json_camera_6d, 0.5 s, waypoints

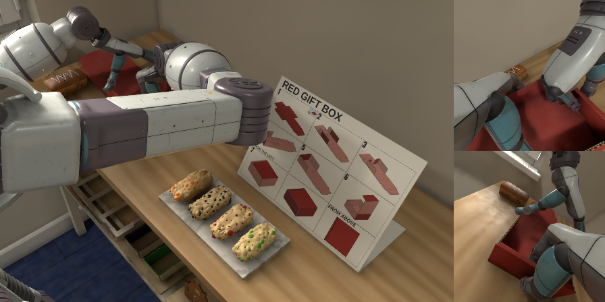R -237 -149 1477, 0 73 68, -59 -55 59, 10, tips 22 30 152, 30 60 154, 6 61 153. L -301 -227 1524, 7 83 56, -81 37 -45, 119, tips 23 38 137, 30 -153 137, 6 -153 138. Base. Camera 938, 0 -73 -68
{"right": {"position": [-0.237, -0.149, 1.477], "rotation": [-0.806, 0.401, -0.436, -0.592, -0.548, 0.591], "gripper": 0.010, "thumb": [0.022, 0.030, 0.152], "index": [0.030, 0.060, 0.154], "middle": [0.006, 0.061, 0.153]}, "left": {"position": [-0.301, -0.227, 1.524], "rotation": [0.575, 0.421, -0.701, -0.815, 0.371, -0.445], "gripper": 0.119, "thumb": [0.023, 0.038, 0.137], "index": [0.030, -0.153, 0.137], "middle": [0.006, -0.153, 0.138]}, "base": [0.000, 0.000, 0.000]}

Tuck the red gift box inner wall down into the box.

{"right": {"position": [-0.236, -0.147, 1.477], "rotation": [-0.806, 0.401, -0.436, -0.592, -0.551, 0.588], "gripper": 0.050, "thumb": [0.022, 0.020, 0.153], "index": [0.030, 0.090, 0.154], "middle": [0.006, 0.088, 0.155]}, "left": {"position": [-0.302, -0.227, 1.526], "rotation": [0.574, 0.421, -0.702, -0.815, 0.377, -0.441], "gripper": 0.119, "thumb": [0.021, 0.036, 0.138], "index": [0.030, -0.151, 0.138], "middle": [0.006, -0.152, 0.138]}, "base": [0.000, 0.000, 0.000]}
